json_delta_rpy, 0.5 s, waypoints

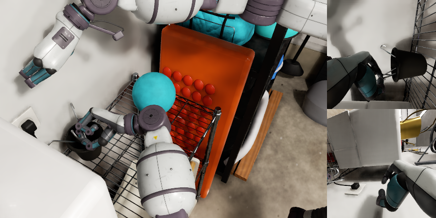R 913 298 389, 67 29 -69, -31 95 9, 9, tips 24 37 133, 26 79 136, 9 54 93. L 840 296 146, 43 77 -48, -90 33 -29, 0, tips 24 -46 133, 28 -66 136, 9 -56 78. Camera 376 579 857, 33 -56 -76, -86 -51 0

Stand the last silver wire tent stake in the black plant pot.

{"right": {"position": {"x": -0.1, "y": 0.0, "z": -0.5}, "thumb": {"thumb_x": -0.1, "thumb_y": -0.8, "thumb_z": 0.0}, "index": {"index_x": 0.1, "index_y": 0.4, "index_z": 0.1}, "middle": {"middle_x": 0.0, "middle_y": 0.0, "middle_z": -0.3}}, "left": {"position": {"x": 0.4, "y": -0.7, "z": -4.1}, "rotation": {"roll": 0.0, "pitch": 0.0, "yaw": -0.2}, "thumb": {"thumb_x": 0.4, "thumb_y": -4.0, "thumb_z": -1.9}, "index": {"index_x": 0.9, "index_y": 3.6, "index_z": -2.5}, "middle": {"middle_x": 0.0, "middle_y": -0.1, "middle_z": 0.8}}}
